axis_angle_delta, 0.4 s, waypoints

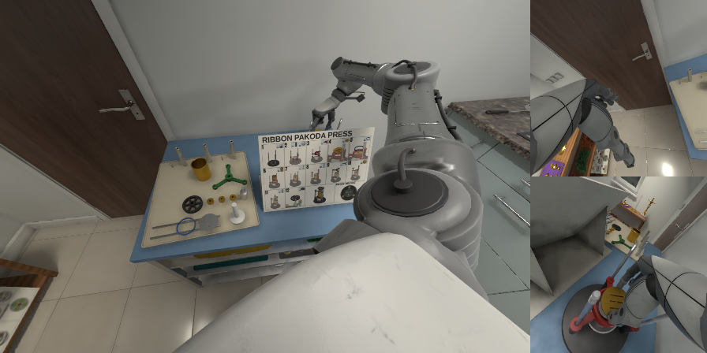R 534 -651 138, -12 5 -99, 33 94 1, 32, tips 13 17 134, 17 82 135, 7 49 68, -11 46 60. L 583 312 465, 0 0 -100, -100 0 0, 104, tips 9 10 133, 25 -112 135, 7 -113 135, -11 -113 131. Base. Head -35 50. Camera 119 -46 641, 52 -36 -77, -57 -82 0

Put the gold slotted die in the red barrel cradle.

right position: 0.0 0.0 -1.1; rotation: -0.87 -0.49 -0.05 0.3; gripper: 1.7; thumb: 0.0 1.0 -0.1; index: 0.0 -0.9 -0.2; middle: 0.0 0.0 0.1; ring: 0.0 0.0 0.1
left position: 0.0 0.0 0.0; rotation: -0.69 -0.72 0.05 0.1
base: 0.0 0.0 0.0
head: 0.1 0.0
